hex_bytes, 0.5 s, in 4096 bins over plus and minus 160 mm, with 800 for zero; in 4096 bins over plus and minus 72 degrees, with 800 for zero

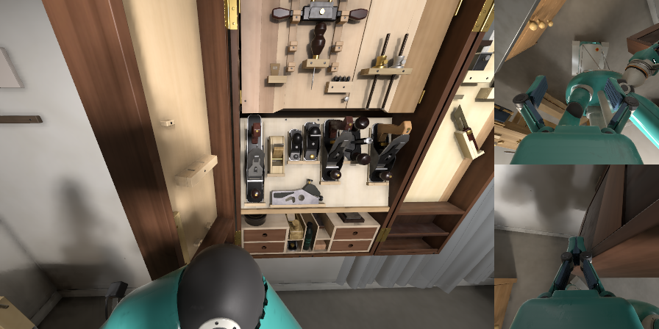R -223 498 245, 11 52 85, 96 -28 5, 0. L -392 310 8, 0 100 0, 69 0 73, 96. Camera 1540, 0 42 91, 100 0 0

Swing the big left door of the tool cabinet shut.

79FDD45F064F7B384BFFF800800800800800800000
